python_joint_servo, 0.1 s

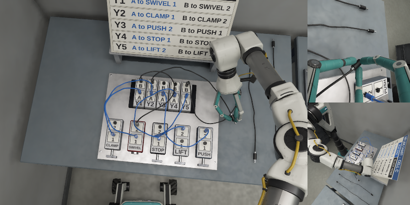R joints 88 32 -119 51 -80 104 48, 506 -354 97, -56 -29 -77, -75 58 32, 10, tips 0 -12 199, 9 5 198, -11 7 199. Torso joints 434. Base. Camera 310 -67 1083, 24 1 -97, 2 -100 -1
arm.servo_j([1.532, 0.563, -2.071, 0.889, -1.398, 1.814, 0.840])
arm.gripper.move(0.010)
arm.move_thumb(0.000, -0.012, 0.199)
arm.move_index(0.009, 0.005, 0.198)
arm.move_middle(-0.011, 0.007, 0.199)
torso.move(0.434)
base.move(0.000, 0.000, 0.000)

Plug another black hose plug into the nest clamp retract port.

arm.servo_j([1.491, 0.543, -2.048, 0.791, -1.324, 1.867, 0.926])
arm.gripper.move(0.000)
arm.move_thumb(0.000, -0.009, 0.198)
arm.move_index(0.009, 0.004, 0.198)
arm.move_middle(-0.007, 0.003, 0.198)
